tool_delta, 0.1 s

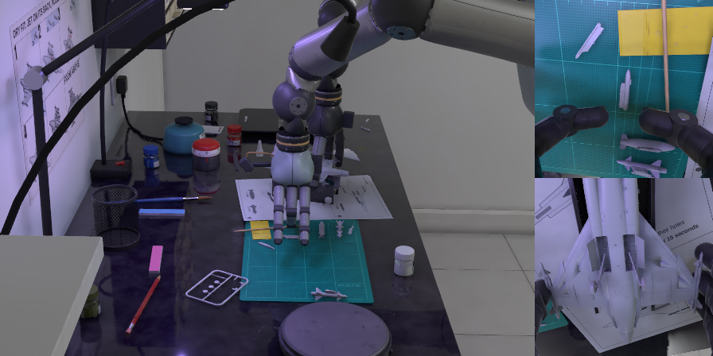R 121 663 1534, -2 100 -1, 27 2 96, 114, tips 0 -69 145, 23 63 147, 0 63 147, -23 66 146. L 54 690 1348, 0 100 -7, 2 7 100, 22, tips 0 20 129, 23 -103 129, 0 -19 130, -23 -101 131. Base. Camera 1476, 1 41 91, 100 -1 0

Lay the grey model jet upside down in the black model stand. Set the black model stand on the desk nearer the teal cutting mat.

R500500502500500500485t500508502i500496501m500495501r500495501 L500500500500500500501t500500500i500500500m500500500r500497497 B500500500
